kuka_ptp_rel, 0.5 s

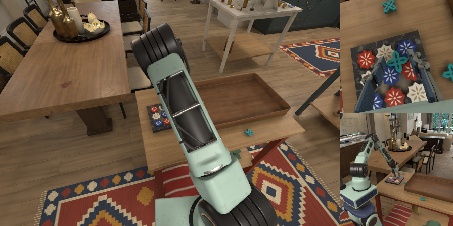R joints -27 54 -25 105 120 19 69, 644 89 63, 51 10 -85, 20 -98 1, 53. Torso joints 429. Base. Camera -3 129 762, 64 -5 -76, -8 -100 0

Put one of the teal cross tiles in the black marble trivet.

PTP_REL {A1 -0.16, A2 0.90, A3 -0.33, A4 -0.28, A5 0.78, A6 0.78, A7 -0.89}
GRIP(43.1)
